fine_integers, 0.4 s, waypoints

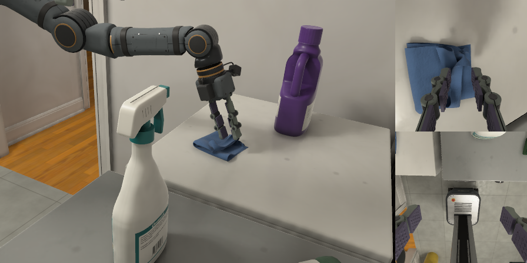R 607 34 359, 0 0 -100, 0 -100 0, 106. L 736 352 48, 37 8 -93, 90 -26 34, 30. Camera 988 -409 432, -36 82 -44, 90 43 7
60670,3397,35884,-31405,5,48,10595,73622,35202,4842,23070,17996,5125,3024

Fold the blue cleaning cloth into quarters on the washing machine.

60656,3407,35895,-31406,6,45,10597,73510,35240,8646,23055,17991,5157,3021
